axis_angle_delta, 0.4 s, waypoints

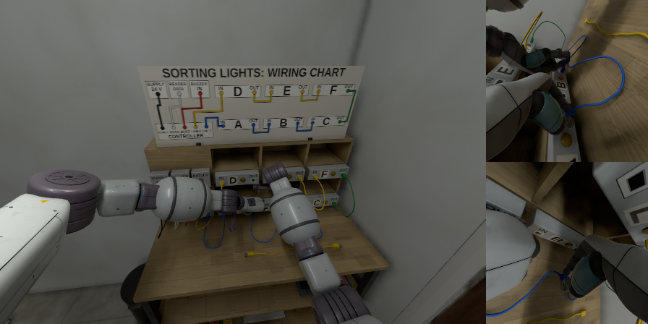R 771 -218 76, -40 -27 -87, 88 -38 -28, 4, tips 20 39 153, 25 71 155, 9 56 79. L 818 -51 56, 58 2 -82, -21 97 -12, 3, tips 22 -41 153, 25 -73 155, 9 -56 78. Base. Head 0 29. Camera 157 0 694, 88 0 -48, 0 -100 0

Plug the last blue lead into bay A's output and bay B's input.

right position: 0.0 0.0 0.1; gripper: 0.0; thumb: 0.2 0.7 -0.2; index: 0.1 -0.6 -0.2; middle: 0.0 0.0 0.0
left position: 0.0 0.1 -0.1; gripper: 1.1; thumb: 0.0 0.6 0.0; index: -0.2 -0.7 -0.1; middle: 0.0 0.0 0.2
base: 0.0 0.0 0.0
